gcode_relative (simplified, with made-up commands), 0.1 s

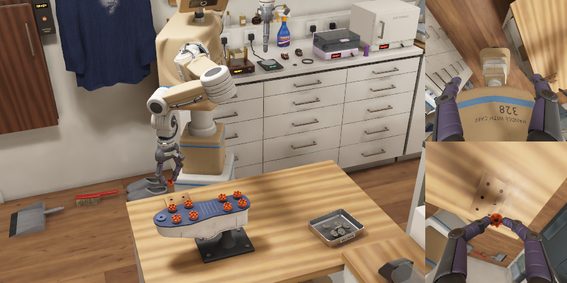R -25 -519 932, 0 0 -100, -65 -76 0, 18, tips 0 -17 146, 0 18 146. L 283 -28 1267, 0 0 -100, 0 -100 0, 126, tips 0 75 146, 0 -74 147. Base. Camera 361 -1873 1880, -14 86 -50, 99 14 -4

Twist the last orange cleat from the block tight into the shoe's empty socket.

T1 G91 G1 X3.1 Y-11.2 Z11.9 A0.1 B0.1 C0.4 S3.3
